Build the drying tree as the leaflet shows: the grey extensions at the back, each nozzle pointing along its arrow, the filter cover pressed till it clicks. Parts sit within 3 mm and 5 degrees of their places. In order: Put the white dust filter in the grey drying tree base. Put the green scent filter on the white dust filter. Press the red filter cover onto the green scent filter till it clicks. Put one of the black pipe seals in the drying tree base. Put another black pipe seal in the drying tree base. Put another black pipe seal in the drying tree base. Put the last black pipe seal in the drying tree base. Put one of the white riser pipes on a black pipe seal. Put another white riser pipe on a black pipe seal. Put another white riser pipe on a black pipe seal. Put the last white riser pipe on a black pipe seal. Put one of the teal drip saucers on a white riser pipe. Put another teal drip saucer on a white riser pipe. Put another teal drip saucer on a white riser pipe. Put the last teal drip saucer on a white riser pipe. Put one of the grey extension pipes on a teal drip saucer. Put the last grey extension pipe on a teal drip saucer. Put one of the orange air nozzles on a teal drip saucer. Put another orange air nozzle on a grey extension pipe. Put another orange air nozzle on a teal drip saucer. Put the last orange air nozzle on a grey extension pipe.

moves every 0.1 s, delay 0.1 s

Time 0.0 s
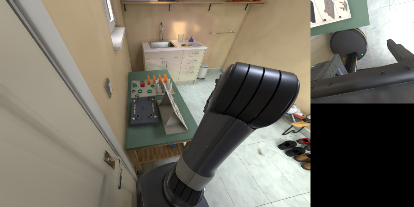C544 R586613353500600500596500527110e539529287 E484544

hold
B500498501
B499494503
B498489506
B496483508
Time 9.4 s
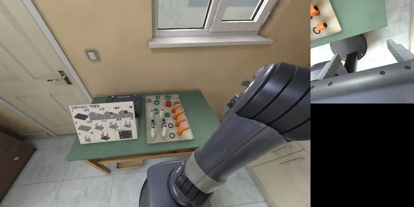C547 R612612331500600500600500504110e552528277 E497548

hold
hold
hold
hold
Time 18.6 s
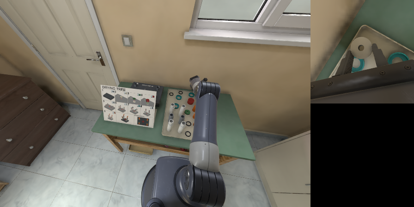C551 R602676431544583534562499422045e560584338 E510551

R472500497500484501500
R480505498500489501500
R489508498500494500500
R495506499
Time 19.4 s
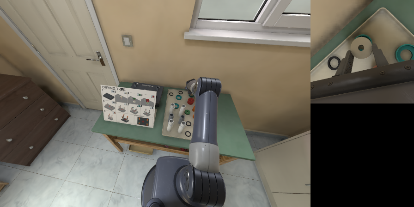C551 R589678430534583544580499440045e557578336 E510551

B502508500
B504520500
B506535500
B508546500
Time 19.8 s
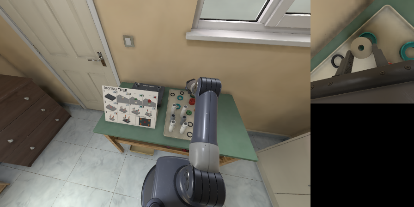C550 R589678430533583544580500440045e558578336 E510551

B510553499
B511558499
B510557500
B509551500
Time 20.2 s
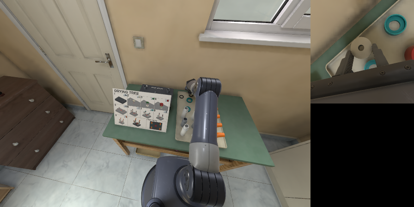C551 R589678430534583544580499440045e560578335 E510551

B508541500
B506530500
B503516500
hold
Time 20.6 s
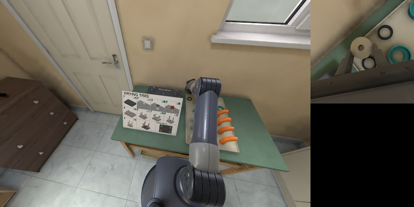C551 R590678430534583544580499440045e558578336 E510551

hold
hold
hold
hold
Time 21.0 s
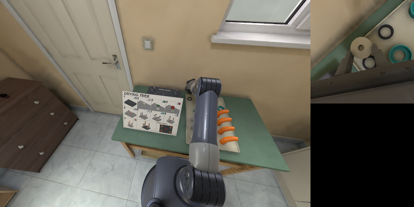C551 R589678430534583544580499440045e557578336 E510551

hold
R498489499500499500500
R493478498501496501500
R481473497501488501500
R470474497500480500500
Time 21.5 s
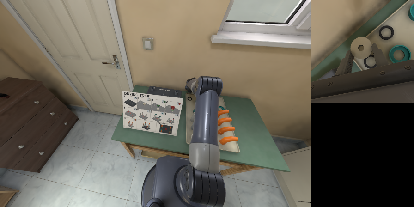C551 R588673430532583546582500443045e556574335 E510551

R461478497500474500500
R457484495500471500500
R458488494500470500500
R459491495499470501500
